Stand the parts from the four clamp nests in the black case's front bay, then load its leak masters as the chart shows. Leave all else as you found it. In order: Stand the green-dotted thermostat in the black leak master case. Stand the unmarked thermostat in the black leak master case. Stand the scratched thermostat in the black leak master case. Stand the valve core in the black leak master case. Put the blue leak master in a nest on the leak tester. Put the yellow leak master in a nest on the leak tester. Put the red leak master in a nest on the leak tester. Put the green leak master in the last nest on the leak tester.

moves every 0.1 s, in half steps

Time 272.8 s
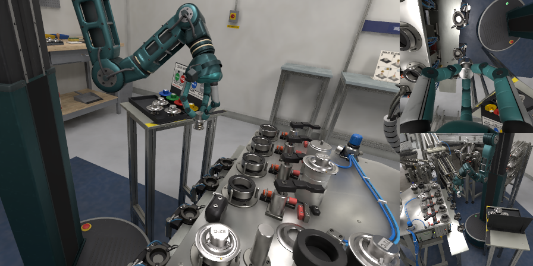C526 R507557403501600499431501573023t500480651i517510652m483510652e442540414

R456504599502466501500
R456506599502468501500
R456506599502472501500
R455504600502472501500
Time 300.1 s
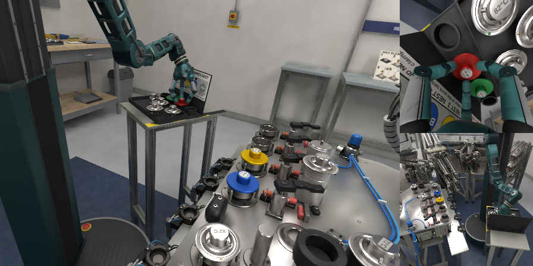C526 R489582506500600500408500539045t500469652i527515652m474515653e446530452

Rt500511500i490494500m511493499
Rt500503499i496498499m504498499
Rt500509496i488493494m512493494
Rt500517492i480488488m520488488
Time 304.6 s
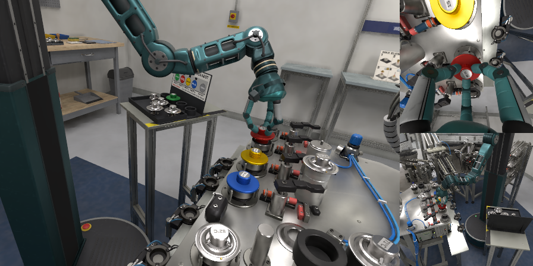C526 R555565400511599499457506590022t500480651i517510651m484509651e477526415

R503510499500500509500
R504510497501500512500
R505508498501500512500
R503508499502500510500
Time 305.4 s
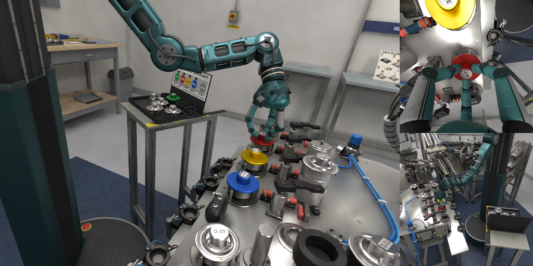C526 R556569400500600500457500590022t500480651i517510651m484509651e483521415

hold
Rt500512495i485492493m516491492
R500500500t500502499i497498499m503498499
R500498500t500499500i501500500m499500500
R501494498t500499500i501501500m499501500
R501474498t500499499i501501499m499501499
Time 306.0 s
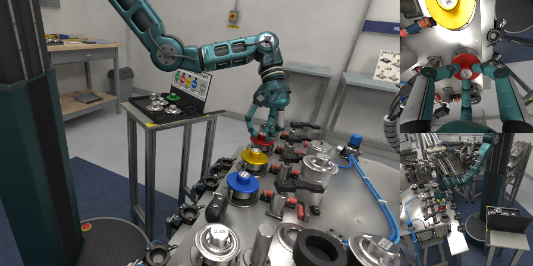C526 R556569400500600500456500590026t500478652i519511652m482510652e483521415

R498452504t500498499i502501499m499501499
R481452529500492500500t500492500i506504500m492504500
R466466557500486500500t500493501i507504501
R452484579499480502500t500495501m493504501
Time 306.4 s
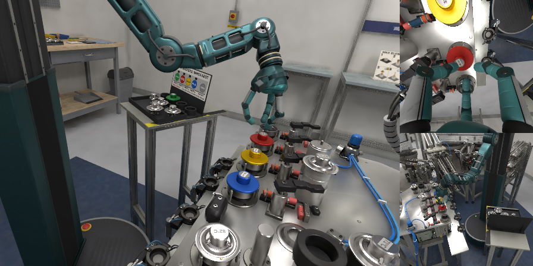C526 R553560406501600500452500588038t500472651i524514651m477513652e481523417

R444494591499478502500t500498501i503502501
R435500595500476500500
R434500594502476501500t500499500
R434504593501478503500t500499500
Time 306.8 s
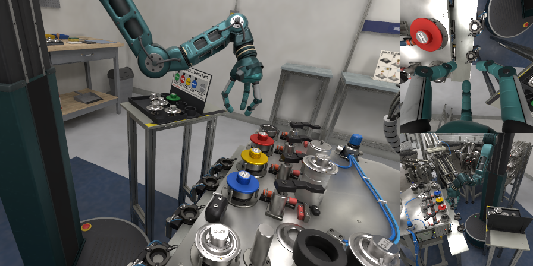C526 R539559426501600499438501578044t500470652i526515652m474515652e470530425

R439506593501480503500
R438508590502480501500
R433504587502480501500
R433504587499480502500
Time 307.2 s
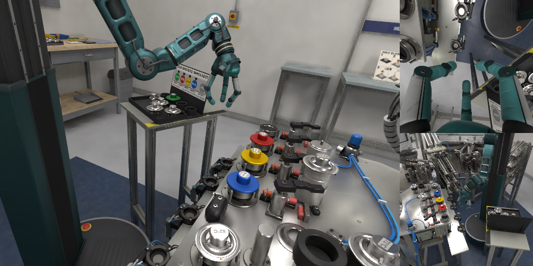C526 R525560445501600500427501568045t500469652i526515652m474515652e460533430

R436504589499480502500
R440506591502482501500
R442506592502484501500
R441506593502486501500
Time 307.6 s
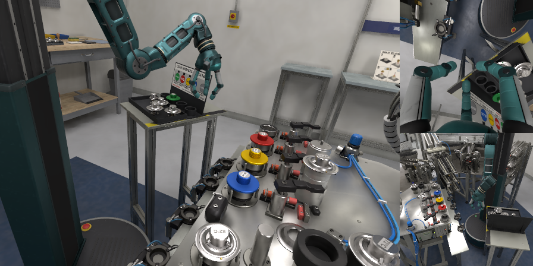C526 R512561464501600499418501557045t500469652i526515652m474515652e453534436

R438506594502488501500
R434508593502488501500
R435510591502486501500
R434512590501488503500
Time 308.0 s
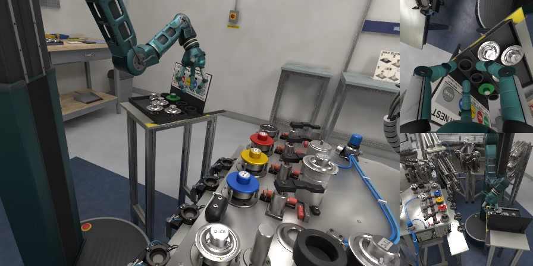C526 R498563484501600500413501549045t500469652i526515652m474515652e448533443

R433512592501490503500
R436512593500492500500
R443512594500492500500
R448512592502490501500
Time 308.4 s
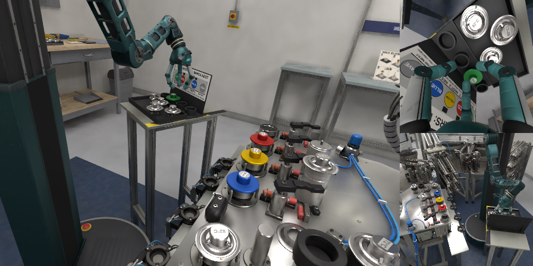C526 R484566504501600499410501543045t500469652i526515652m474515652e444529454

R454516589502490501500
R473534569502494501500
R490554547
R505562522
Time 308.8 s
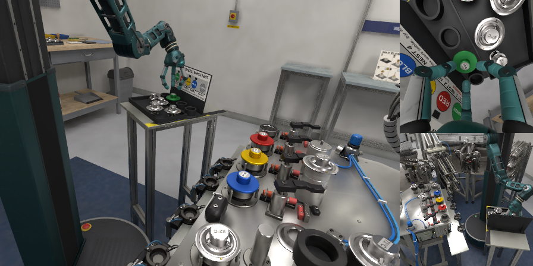C526 R478573519500600499408501539045t500469652i526515652m474515652e443523464

R507554508
R505536498
R500518496
R499508497
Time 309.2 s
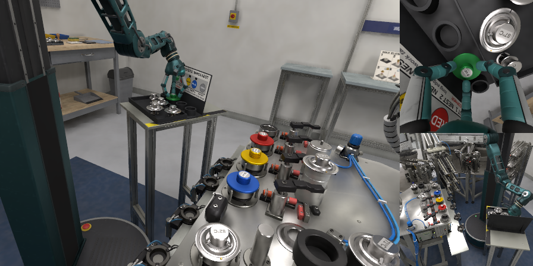C526 R478582520500600499408500539045t500469652i526515652m474515652e443523464

hold
hold
hold
Rt500505500i495497500m504497500
Rt500511500i490495500m509495500
